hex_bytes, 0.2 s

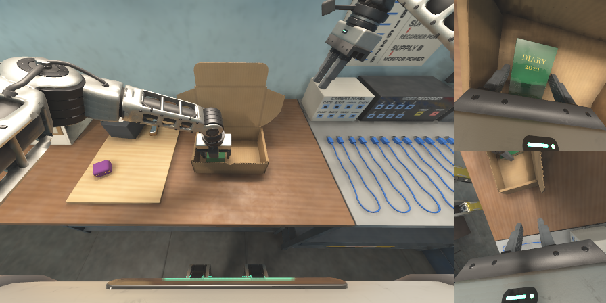R 260 217 418, -26 96 -7, 1 7 100, 30. L -43 478 357, 0 98 21, 100 0 -1, 80. Base. Head 0 52. Camera 496, 0 79 62, 100 0 0

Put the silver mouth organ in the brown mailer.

800800800800800800B918068007EC80080080046C800800800800800
